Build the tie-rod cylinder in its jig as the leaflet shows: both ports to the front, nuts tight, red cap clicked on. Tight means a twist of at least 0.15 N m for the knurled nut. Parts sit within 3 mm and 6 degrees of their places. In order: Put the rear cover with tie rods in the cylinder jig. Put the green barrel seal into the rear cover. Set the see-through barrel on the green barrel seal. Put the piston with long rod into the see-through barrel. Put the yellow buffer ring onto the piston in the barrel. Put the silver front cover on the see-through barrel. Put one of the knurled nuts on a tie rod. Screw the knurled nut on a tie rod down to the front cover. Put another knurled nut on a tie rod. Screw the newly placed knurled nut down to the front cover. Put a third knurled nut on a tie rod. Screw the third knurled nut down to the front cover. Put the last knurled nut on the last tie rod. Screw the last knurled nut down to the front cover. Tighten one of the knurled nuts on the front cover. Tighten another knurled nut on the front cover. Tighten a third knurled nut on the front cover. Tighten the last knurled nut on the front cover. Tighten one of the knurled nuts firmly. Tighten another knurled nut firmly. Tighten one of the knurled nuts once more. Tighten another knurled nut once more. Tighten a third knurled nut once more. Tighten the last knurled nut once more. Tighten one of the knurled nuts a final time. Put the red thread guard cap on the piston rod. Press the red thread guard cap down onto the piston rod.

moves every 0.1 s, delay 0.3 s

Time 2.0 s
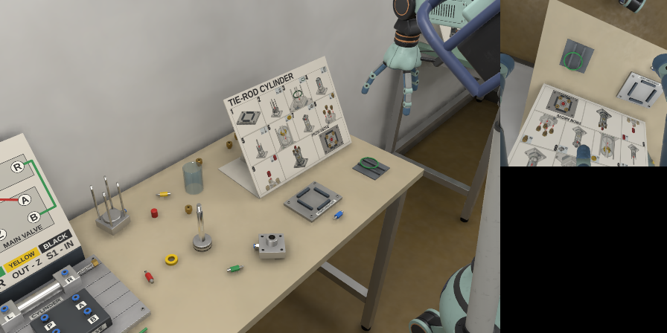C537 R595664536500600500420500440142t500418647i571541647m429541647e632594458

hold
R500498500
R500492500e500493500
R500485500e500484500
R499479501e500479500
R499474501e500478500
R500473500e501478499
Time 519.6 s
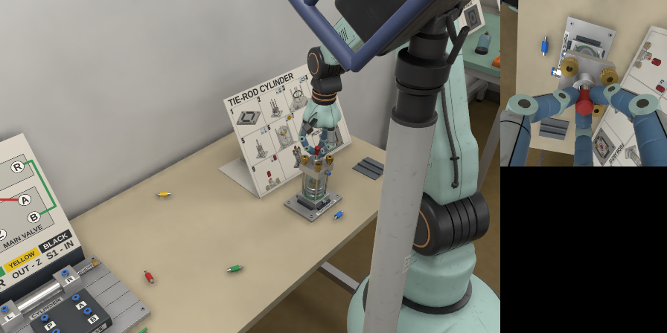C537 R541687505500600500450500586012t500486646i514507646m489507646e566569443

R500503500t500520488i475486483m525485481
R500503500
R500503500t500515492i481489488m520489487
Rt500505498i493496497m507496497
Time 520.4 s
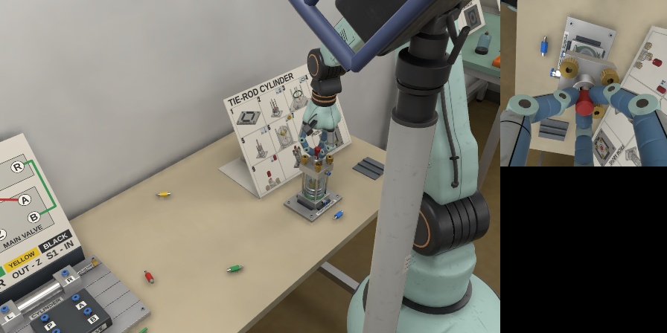C537 R541688505500600500450500586012t500486646i514507646m489507646e565570444

Ri506504500m491505500
Rt500495500i503502501m494503500
R500499500
R500493500
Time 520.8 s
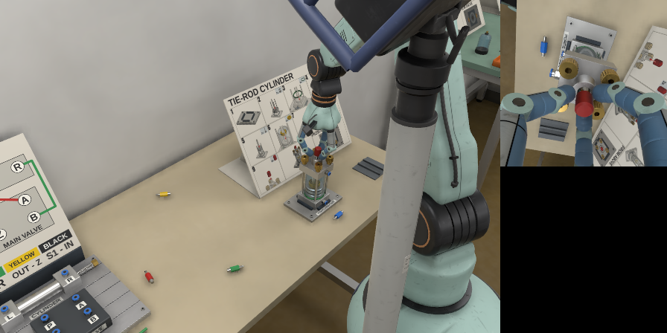C537 R541689505500600500450500586028t500478647i520511646m482511646e565570444

R500486500
R500482499
R500483499t500506500i494497500m504497500
R500489500t500504500i497499499m502499500
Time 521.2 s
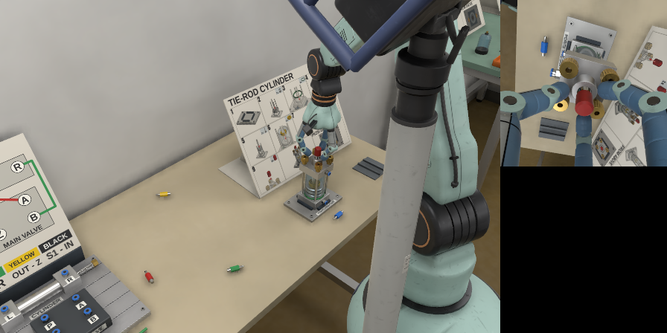C537 R541686506500600500450500586034t500475647i522512647m479513646e566569442

R500496501t500507497i490494495m509495496
Rt500505500i495497500m504498500
R500501500t500503501i498499501m502499501
Rt500501501i500500502m500500502
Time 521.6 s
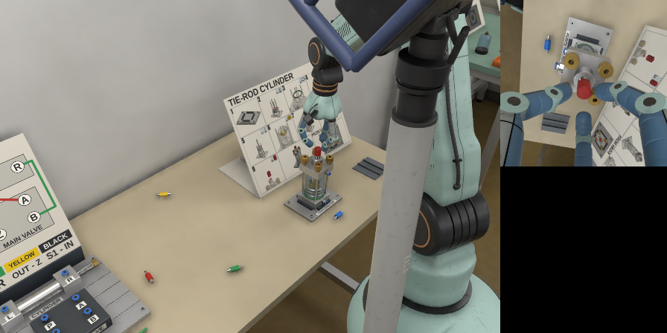C537 R541681505500600500450500586024t500480646i517510645m482510645e567568439

Rt500504501i497498501m502498501
Rt500505500m504498500
Rt500505500i496498500m504498500
Rt500506500i495497500m504498500
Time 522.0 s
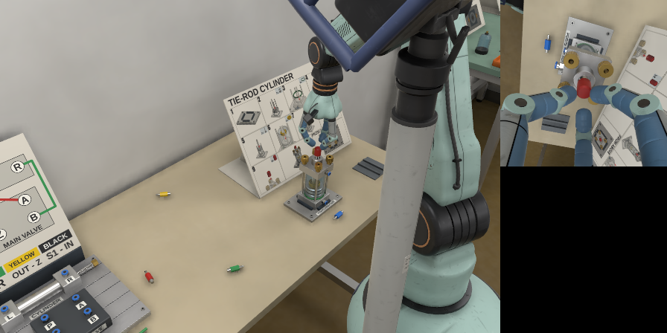C537 R541681505500600500450500586017t500484647i514508647m485509647e567568440

Rt500505500i495497500m504497500
Rt500505500i495497500m504497500
Rt500505500i495497500m504497500
R499501500i496498499m505498500
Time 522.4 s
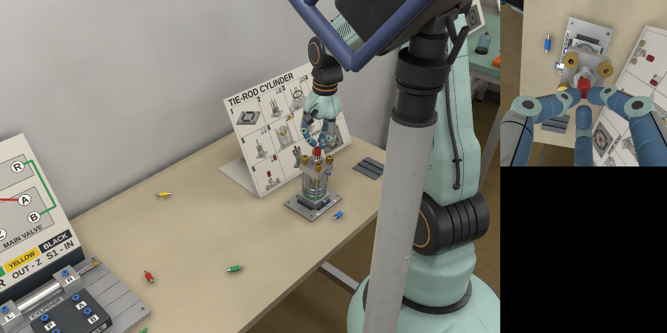C537 R541681505500600500450500586006t500490647i509505647m489507647e567568440

R499501499m505497500
R499502499t500509495i489493493m509495494
R499502499t500513492i483490489m515491490
R500504500t500519488i476486482m522487483
